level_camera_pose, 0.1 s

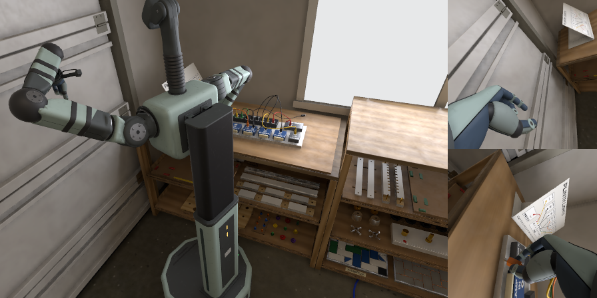R -126 895 1493, 29 90 31, -52 -12 85, 2, tips 14 29 105, 14 48 106, 6 38 52, -8 36 47. L -635 494 1049, 0 100 0, 49 0 -87, 11, tips 13 -23 105, 13 -56 105, 5 -36 62, -8 -34 55. Base. Camera 996, -2 58 81, 100 3 0
R469724623529590531448488585002t500500500i500500500m500500500r500500500 L341623512500600500549500413011t500500500i500500500m500500500r500500500 B500500500

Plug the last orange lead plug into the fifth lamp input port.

R471724623535587534446489583000t501513495i501487495m500499501 Lt500501499r500500499
